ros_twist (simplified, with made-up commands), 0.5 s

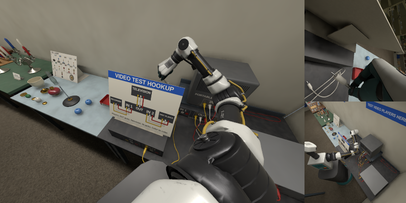R 459 -459 297, 42 -15 -90, 6 99 -14, 0, tips 15 41 126, 16 55 126, 7 44 63, -10 43 56, -22 42 51. Base. Head -38 45. Camera 67 -56 669, 53 -43 -73, -62 -79 1

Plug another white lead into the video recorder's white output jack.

twist: {linear: {x: -0.002, y: -0.004, z: 0.045}, angular: {x: -0.02, y: -0.03, z: 0.00}}
gripper: {position: 0.000}
thumb: {thumb_x: 0.000, thumb_y: 0.000, thumb_z: 0.000}
index: {index_x: 0.000, index_y: 0.000, index_z: 0.000}
middle: {middle_x: 0.000, middle_y: 0.000, middle_z: 0.000}
ring: {ring_x: 0.000, ring_y: 0.000, ring_z: 0.000}
little: {little_x: 0.000, little_y: 0.000, little_z: 0.000}
cmd_vel: {linear: {x: 0.000, y: 0.000}, angular: {z: 0.000}}
head: {pan: 0.00, tilt: 0.00}
